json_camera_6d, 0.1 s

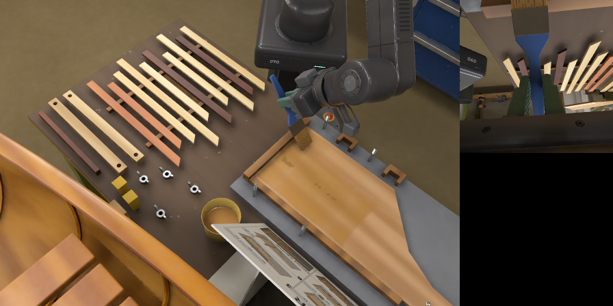R 124 -116 911, -48 2 88, -69 61 -39, 15. Base. Camera 846, 2 -53 -85
{"arm": {"position": [0.124, -0.116, 0.911], "rotation": [0.543, 0.795, 0.272, -0.692, 0.606, -0.391], "gripper": 0.015}, "base": [0.000, 0.000, 0.000]}

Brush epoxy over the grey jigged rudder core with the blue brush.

{"arm": {"position": [0.155, -0.088, 0.897], "rotation": [0.541, 0.795, 0.276, -0.692, 0.607, -0.391], "gripper": 0.000}, "base": [0.000, 0.000, 0.000]}
